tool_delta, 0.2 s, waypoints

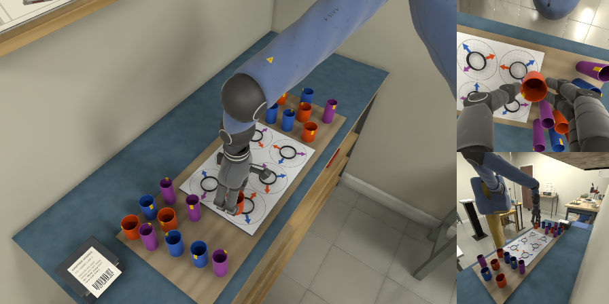R 17 754 492, 0 100 1, -45 1 -89, 41, tips 0 -32 176, 15 32 178, -15 31 177. Camera 887, 0 76 65, 100 0 0

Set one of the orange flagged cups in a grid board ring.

R504486508502498518485t500508498i500494498m500495499
